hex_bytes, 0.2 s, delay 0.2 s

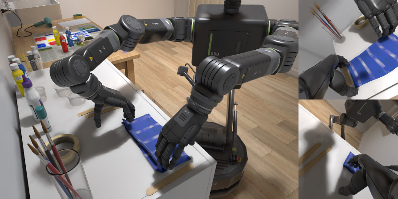R -131 435 514, -7 100 -4, 86 9 51, 80, tips 15 0 124, 21 94 126, 4 95 125, -13 95 122, -27 94 107. L 58 435 383, 7 100 5, 86 -9 50, 80, tips 15 1 124, 21 -94 125, 4 -94 125, -12 -95 122, -28 -96 107. Camera 482, -2 58 82, 100 4 0

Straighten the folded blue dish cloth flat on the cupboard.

8047FA8048008008002B28008008008008008008008008008008008008008008008127F880F8008008002B7800800800800800800800800800800800800800800800
